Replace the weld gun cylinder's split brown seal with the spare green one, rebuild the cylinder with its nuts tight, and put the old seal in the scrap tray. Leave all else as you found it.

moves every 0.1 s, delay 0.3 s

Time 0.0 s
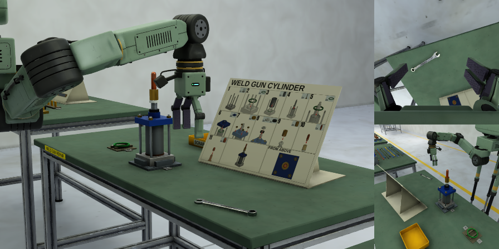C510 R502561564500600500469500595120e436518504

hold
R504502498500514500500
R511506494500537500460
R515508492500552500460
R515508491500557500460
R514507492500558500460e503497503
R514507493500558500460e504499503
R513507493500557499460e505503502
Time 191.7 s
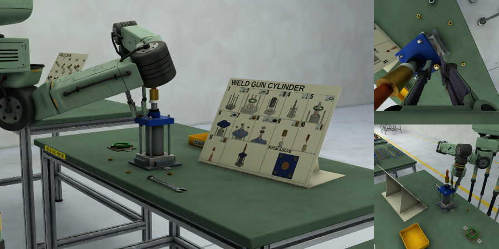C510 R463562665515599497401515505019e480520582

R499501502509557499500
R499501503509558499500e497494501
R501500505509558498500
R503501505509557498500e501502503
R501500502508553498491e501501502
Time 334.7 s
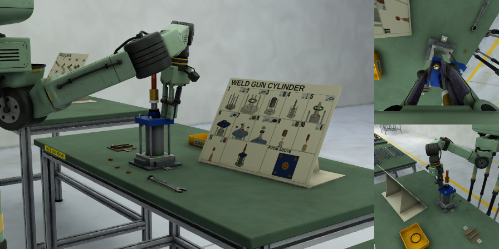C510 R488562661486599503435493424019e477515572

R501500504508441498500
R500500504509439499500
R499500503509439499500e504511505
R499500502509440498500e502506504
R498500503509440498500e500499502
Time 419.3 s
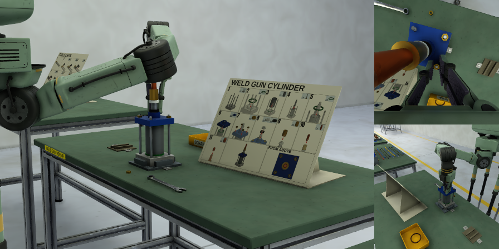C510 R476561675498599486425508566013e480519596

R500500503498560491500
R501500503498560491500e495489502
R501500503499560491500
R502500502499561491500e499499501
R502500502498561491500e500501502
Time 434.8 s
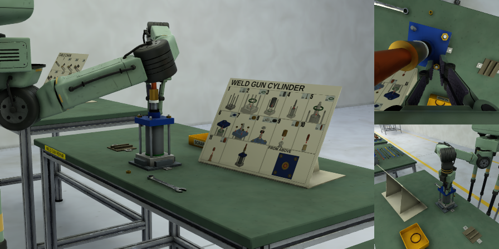C510 R476562675498599485425508566013e480519596

R500501503498562491500
R500501503499561491500e495490501
R501501503499562491500
R502500502499561491500e500500502
R502500502498560491500e501502502
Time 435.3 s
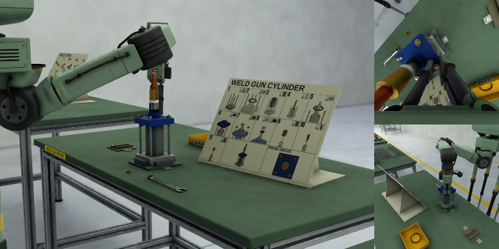C510 R475562676497599485514515598013e477510596

R503501501498561491500e502504502
R503501501498561491500e499498501
R503501500499562491500e500500500
R503500499499561491500e499497499
R503500499498557491500e501502499
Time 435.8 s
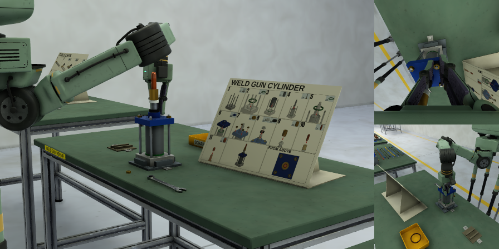C510 R476562678497599485595507529013e476509597

R502500499499536494500
R501500500499514497500
hold
R500500500500500500500
hold
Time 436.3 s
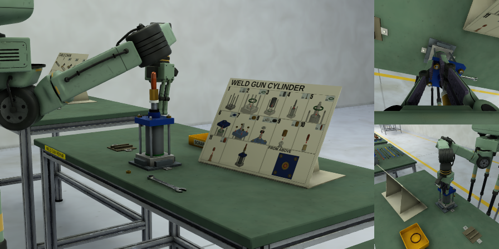C510 R478562677497599486578493437013e476509596

R500500500500500500510
R500500500500500500506
hold
hold
hold
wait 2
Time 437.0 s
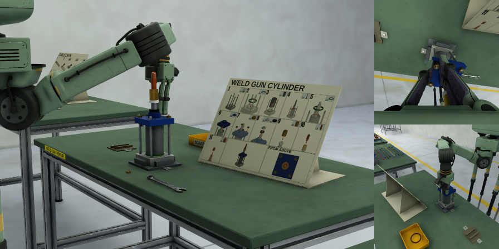C510 R478562677497599486576493436013e476509596

hold
R500501500500496501500
R499501501500475504500
R497500501501453507500
R497500501502442508500
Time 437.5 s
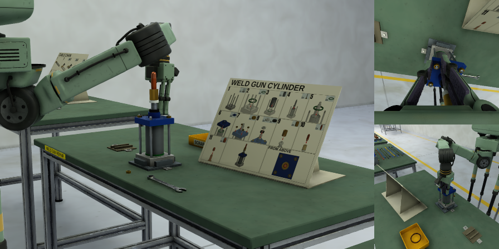C510 R478562677497599486576493436019e476509596

R497500500502439509500
R497500500501438509500
R497500499501439509500e502506501
R497500498502440509500
R497500497502439509500e499497497
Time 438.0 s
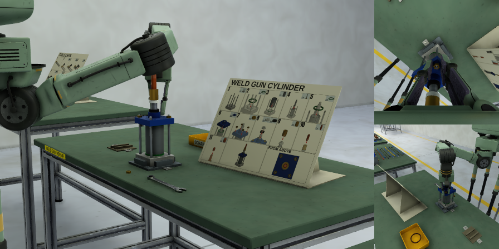C510 R477562678497599486600504508019e479516597

R496500497501438509500
R498500497501439508500e499496497
R500500497501439509500e500499497
R500500497501439509500e499496497
R501501497501438509500e501502498
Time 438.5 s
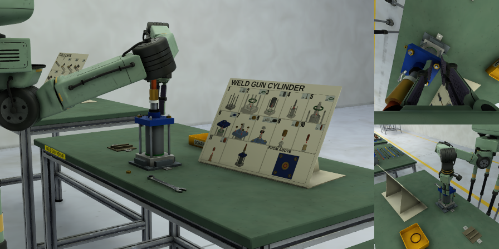C510 R476562677498599486535514593019e480518597

R502501497501444508491e499496497
R502500498501463506500e498494497
R500500499500486503500
hold
R500500500500504499500
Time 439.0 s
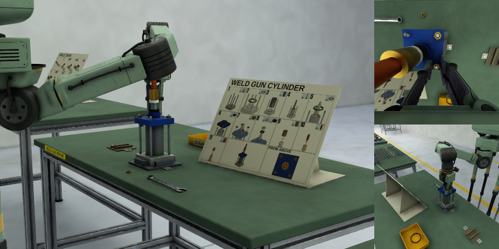C510 R476562675498599486433509573018e480517595

R499501501499525496497
R499501502498547493497
R499501503498558492506
R500501503499561491500
R501502503499561490500e495490501
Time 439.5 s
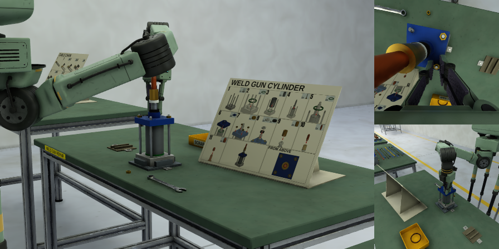C510 R476562675497599486434509574013e479515595

R501501503498561490500e499499502
R502501502498562491500e500501503
R503501502499562491500e500500502
R503501501499561491500e500499501
R503501501498560491500e502504501
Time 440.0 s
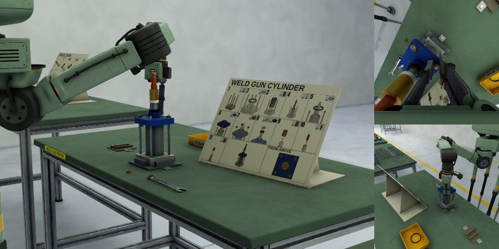C510 R475562677498599486536514592013e476509596

R503501500498561491500
R503501500498562491500e500501500
R503501499498562491500e499498499
R503501498498556492510e501502499
R502500499499536494506e502504499
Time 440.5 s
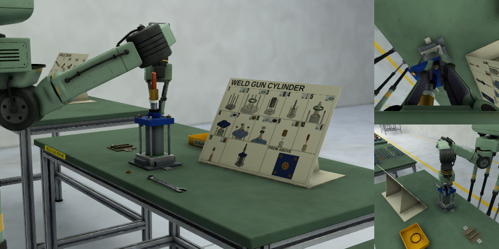C510 R477562678497599486600504508013e476509597

R501501500500514497500
hold
R500501500500495500500
R499501500500474504500
R498501501501452507500
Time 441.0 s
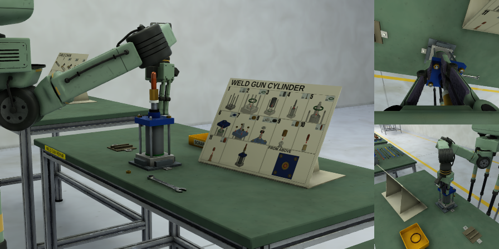C510 R478562677497599486576493435019e476510596

R497501501501442508500
R496500500501439509500
R496500499501439509500e504512502
R497500499502438509500e502505499
R497500498502439509500e500499498
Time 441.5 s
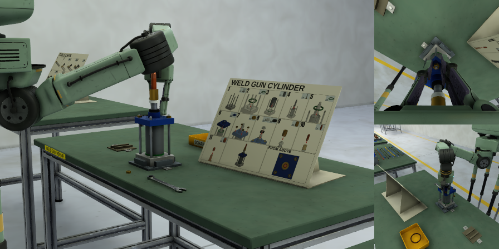C510 R477562678498599486599500486019e478515597

R497500498501440509500e500498498
R496500497501439509500e501503499
R498501497501438509500e500500498
R500500497501438509500e500500498
R500501497501440509500e500498497
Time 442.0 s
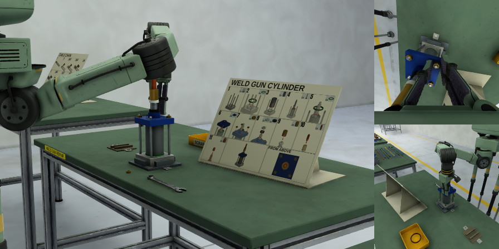C510 R476562677498599486556513582019e479517597

R501501497501439509500e501502498
R501501497501442509500e499497497
R501501498500464506500
R500501499500487502500
R500501500
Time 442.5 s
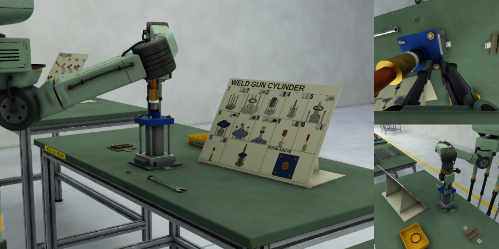C510 R476562676498599486449511585019e480518595

hold
R500501500499501500491
hold
hold
hold
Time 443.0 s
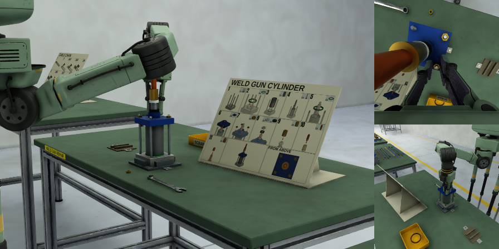C510 R476562675498599486424507564018e479517595

R501501500500500500500
hold
hold
hold
R500501500499505500496
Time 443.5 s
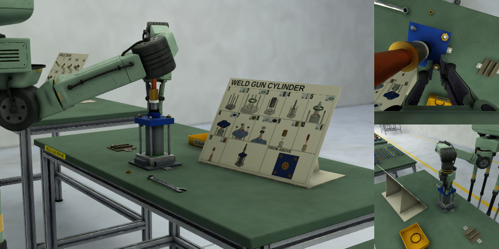C510 R476562675498599486423507564014e479517595

R499501500499525497505
R499501501499548493500e493482499
R499501502498559491500
R500501503498562491500
R500501503498562491500e496491503
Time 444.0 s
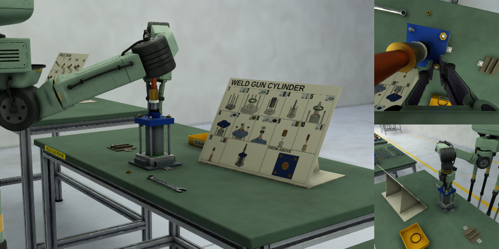C510 R476562675497599486433508574013e479516595

R501501503498562491500e499498503
R502501502498561491500e501502503
R502501502499561491500e499498502
R503501502499561491500e500500501
R503501501498561491500e499499501
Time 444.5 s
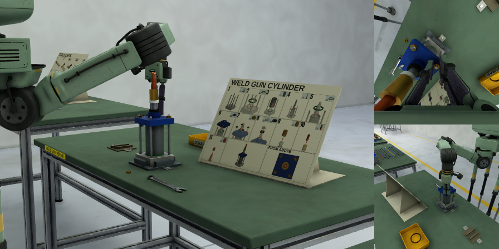C510 R475562677497599485536515592013e476509596

R503501500498561491500e500500502
R503501500498561491500e501502501
R503501499498560491500e500500500
R503501499498556491510e499498499
R502500499499536494506
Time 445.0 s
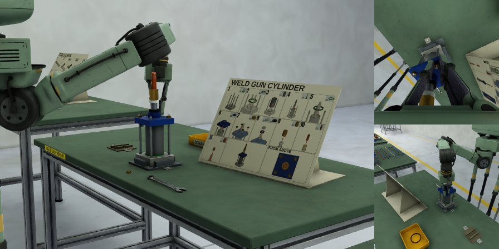C510 R477562678497599486600504506013e476509596

hold
hold
R500501500500496500500
R499501500500477503500
R498501501501456506500
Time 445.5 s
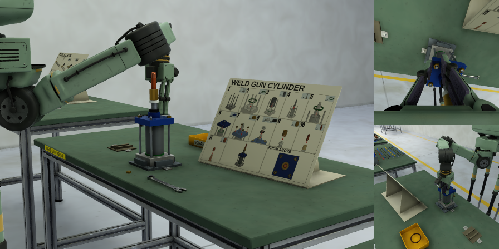C510 R478562677497599486576493436019e476508596

R497501501501446508500
R497500500501444508500
R497500499501443508500
R497500499501442509500e504511501
R497500499501442509500e501503500
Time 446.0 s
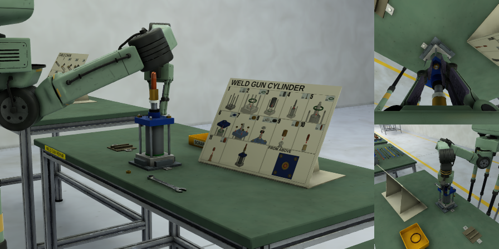C510 R477562678497599486599500483019e478513597

R497500499501444509500
R496500497501444509500e500500497
R496501497501446508487e501501497
R499500498501466505500
R499501500500487503500
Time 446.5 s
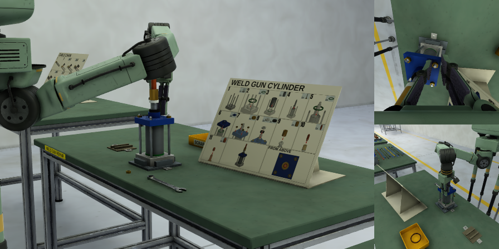C510 R477562677498599486565512575020e480518597

hold
hold
hold
R500501500500503499500
R500501500499519497500
